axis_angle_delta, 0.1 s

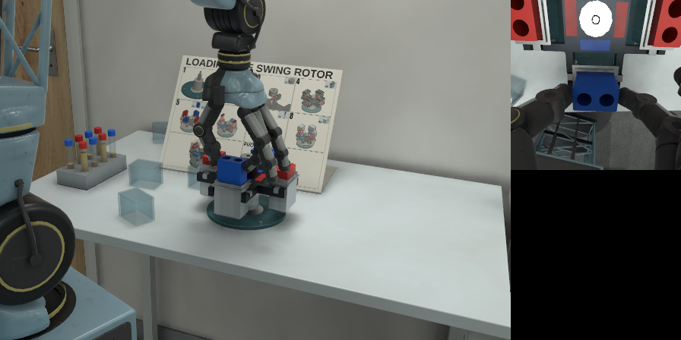R 525 39 148, 1 0 -100, 30 -96 0, 46, tips 0 -36 176, 30 95 177, 0 33 178, -30 95 176. Base. Camera -213 -663 514, 70 61 -36, 67 -74 3

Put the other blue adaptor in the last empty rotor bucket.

position: 0.0 0.0 -0.6; gripper: 3.1; thumb: 0.0 0.8 -0.2; index: 0.0 0.1 0.0; middle: 0.0 -1.2 -0.3; ring: 0.0 0.0 0.0
